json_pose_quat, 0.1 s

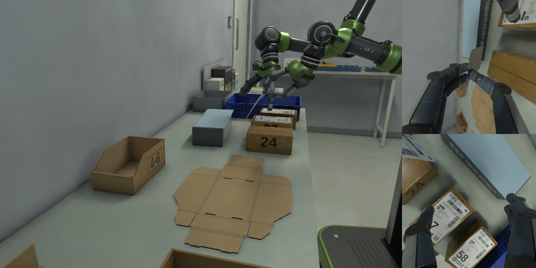R 578 28 138, 37 8 -93, 68 -71 21, 126, tips 0 -75 145, 12 74 146, -12 74 146. L 548 180 195, 82 -13 -55, -55 7 -83, 0, tips 0 5 144, 12 -6 146, -12 -6 146. Base. Camera 639 1218 374, 12 -94 -30, -99 -13 -1
{"right": {"position": [0.578, 0.028, 0.138], "rotation": [0.037, 0.905, 0.381, 0.187], "gripper": 0.126, "thumb": [0.000, -0.075, 0.145], "index": [0.012, 0.074, 0.146], "middle": [-0.012, 0.074, 0.146]}, "left": {"position": [0.548, 0.180, 0.195], "rotation": [0.306, -0.577, 0.666, -0.359], "gripper": 0.000, "thumb": [0.000, 0.005, 0.144], "index": [0.012, -0.006, 0.146], "middle": [-0.012, -0.006, 0.146]}, "base": [0.000, 0.000, 0.000]}

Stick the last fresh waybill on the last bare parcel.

{"right": {"position": [0.603, 0.071, 0.136], "rotation": [0.032, 0.891, 0.413, 0.185]}, "left": {"position": [0.533, 0.201, 0.193], "rotation": [0.308, -0.576, 0.668, -0.356], "thumb": [0.000, -0.017, 0.131], "index": [0.012, 0.014, 0.135], "middle": [-0.012, 0.015, 0.134]}}
